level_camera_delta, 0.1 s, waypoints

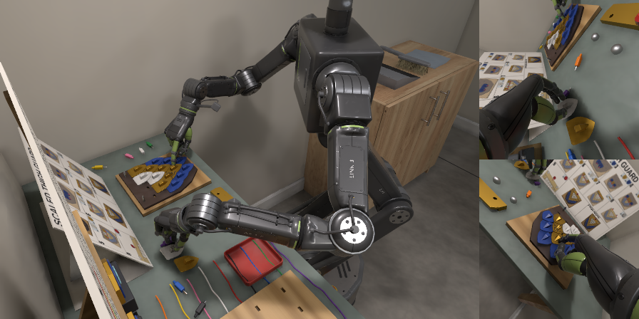R -206 717 932, -2 100 -3, -57 -4 -82, 0, tips 33 78 94, 29 110 121, 5 40 64, -10 37 59, -22 38 55. L -180 712 550, -25 96 -13, 59 5 -81, 16, tips 15 -32 125, 24 -62 125, 6 -63 126, -10 -42 57, -22 -41 51. Base. Camera 753, -1 63 78, 100 2 0

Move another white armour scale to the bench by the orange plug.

R501508503504500498500t500500500i499493502m500500500r500500501l500499500 L492470515501500500503t500502499i499498500m500499500r500500504l501502505 B501500500
